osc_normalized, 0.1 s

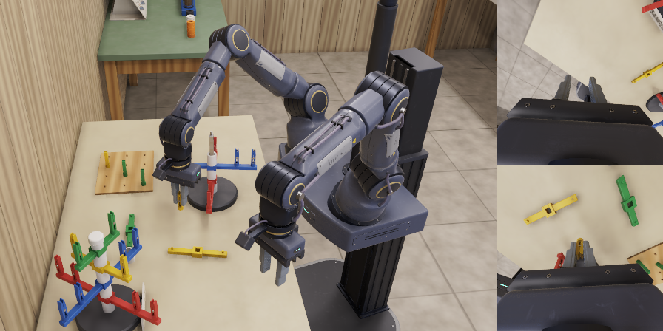R 532 -18 124, 0 0 -100, 73 -69 0, 12. L 468 439 271, 0 0 -100, 31 -95 0, 34. Base. Camera 818 1098 1071, -32 -74 -59, -92 38 3

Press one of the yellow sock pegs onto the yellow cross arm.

[-0.090, 0.155, -0.021, -0.005, 0.001, 0.100, 0.99, 0.000, 0.000, 0.000, 0.000, 0.000, 0.000, 0.38, 0.000, 0.000, 0.000]
